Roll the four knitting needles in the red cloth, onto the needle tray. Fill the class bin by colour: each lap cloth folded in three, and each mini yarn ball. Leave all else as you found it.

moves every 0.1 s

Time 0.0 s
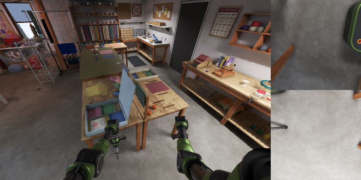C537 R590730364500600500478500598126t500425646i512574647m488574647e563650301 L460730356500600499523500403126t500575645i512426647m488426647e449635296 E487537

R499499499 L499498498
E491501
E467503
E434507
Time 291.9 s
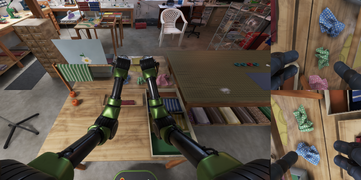C548 R517630417503589545494545411050t500466646i512533647m488533647e535634305 L478629416497589546493454589050t500534646i512468647m488467647e461634305 E500548

B500571500
B500571500
B500570500
B500568500
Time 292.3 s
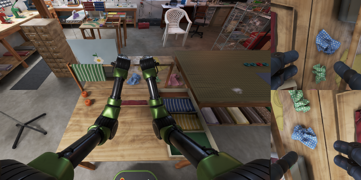C548 R517630417503589545494545411050t500466646i512533647m488533647e535634305 L478629416497589546493454589050t500534646i512468647m488467647e461634305 E500548

B500566500
B500564500
B500561500
B500557500
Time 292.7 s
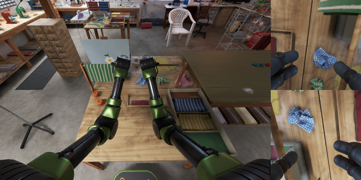C548 R517630417503589545494545411050t500466646i512533647m488533647e536634305 L478629416497589546493454589050t500534646i512468647m488467647e462634305 E500548

B500553500
B500549500
B500544500
B500538500
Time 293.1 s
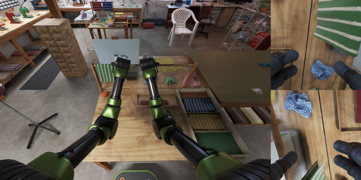C548 R517630417503589545494545411050t500466646i512533647m488533647e536634305 L478629416497589546493454589050t500534646i512468647m488467647e462634305 E500548

B500532500
B500526500
B500520500
B500513500
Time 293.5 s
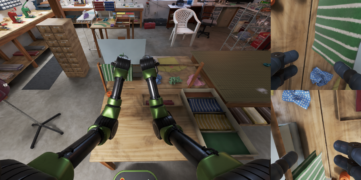C548 R518630417503589545494545411050t500466646i512533647m488533647e536634305 L478629416497589546493454589050t500534646i512468647m488467647e462634305 E500548

B500507500
hold
B500501500
B500501500
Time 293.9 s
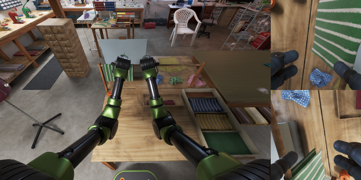C548 R517630417503589545494545411050t500466646i512533647m488533647e535634305 L478629416497589546493454589050t500534646i512468647m488467647e461634305 E500548

B500503500
B500504500
B500505500
B500505500
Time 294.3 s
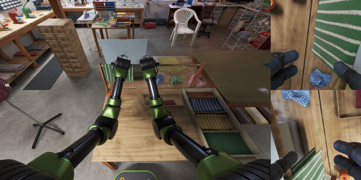C548 R517630417503589545494545411050t500466646i512533647m488533647e535634305 L478629416497589546493454589050t500534646i512468647m488467647e461634305 E500548

B500506500
B500507500
B500508500
B500508500
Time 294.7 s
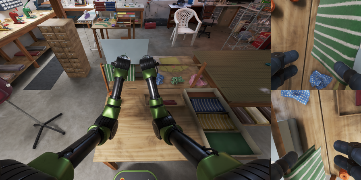C548 R517630417503589545494545411050t500466646i512533647m488533647e535634305 L478629416497589546493454589050t500534646i512468647m488467647e461634305 E500548

B500509500
B500510500
B500510500
B500510500
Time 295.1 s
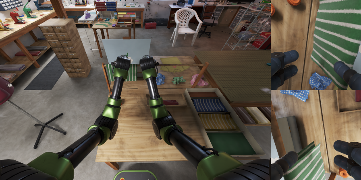C548 R517630417503589545494545411050t500466646i512533647m488533647e535634305 L478629416497589546493454589050t500534646i512468647m488467647e461634305 E500548

B500510500
B500511500
B500511500
B500511500
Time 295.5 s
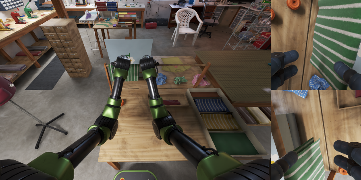C548 R517630417503589545494545411050t500466646i512533647m488533647e535634305 L478629416497589546493454589050t500534646i512468647m488467647e461634305 E500548

B500511500
B500511500
B500510500
B500510500
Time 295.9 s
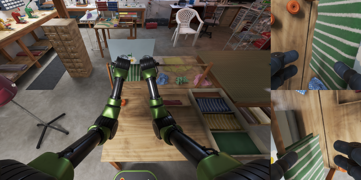C548 R517630417503589545494545411050t500466646i512533647m488533647e535634305 L478629416497589546493454589050t500534646i512468647m488467647e461634305 E500548

B500510500
B500509500
B500508500
B500508500
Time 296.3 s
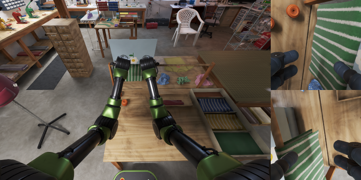C548 R517630417503589545494545411050t500466646i512533647m488533647e535634305 L478629416497589546493454589050t500534646i512468647m488467647e461634305 E500548

B500508500
B500507500
B500506500
B500505500
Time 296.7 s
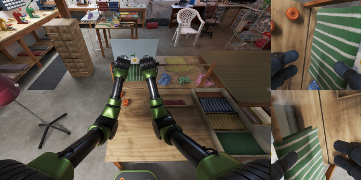C548 R517630417503589545494545411050t500466646i512533647m488533647e535634305 L478629416497589546493454589050t500534646i512468647m488467647e461634305 E500548

B500504500
B500504500
hold
B500502500
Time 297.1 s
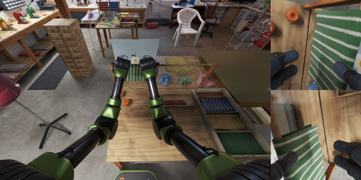C548 R517630417503589545494545411050t500466646i512533647m488533647e535634305 L478629416497589546493454589050t500534646i512468647m488467647e461634305 E500548

hold
hold
hold
hold
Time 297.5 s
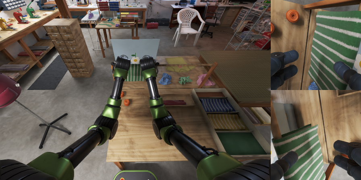C548 R517630417503589545494545411050t500466646i512533647m488533647e535634305 L478629416497589546493454589050t500534646i512468647m488467647e461634305 E500548

hold
hold
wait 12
R497497505501500500500 L497497506501500500500
R493494513502500500500 L493494514502500500500
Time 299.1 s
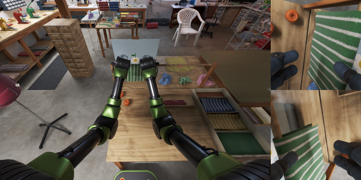C548 R517629418503589546494546411050t500466646i512533647m488533647e535634305 L477629418497589546493454588050t500534646i512468647m488467647e461634305 E500548

R487489525504499500500 L487491526503501500500
R483487533505499500500 L482490534504501500500
R481485539505499499500 L480488539505501500500
R481485541505499499500 L481487541506501500500
